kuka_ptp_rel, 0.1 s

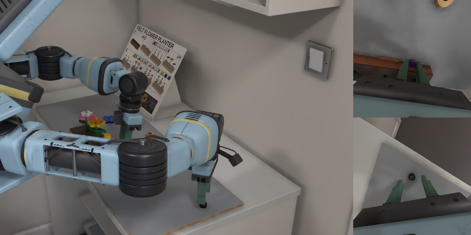R joints 130 66 -107 94 -87 81 -96, 516 -434 52, 0 0 -100, -84 -55 0, 48. L joints 119 -5 -94 64 100 -92 57, 498 -78 54, -18 4 -98, -22 -97 0, 20. Torso joints 356. Base. Camera -214 -1161 784, 59 68 -44, 76 -65 1

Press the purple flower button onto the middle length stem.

L: PTP_REL {A1 1.37, A2 -0.04, A3 1.32, A4 -0.09, A5 0.72, A6 -1.65, A7 0.23}
L: GRIP(0.0)
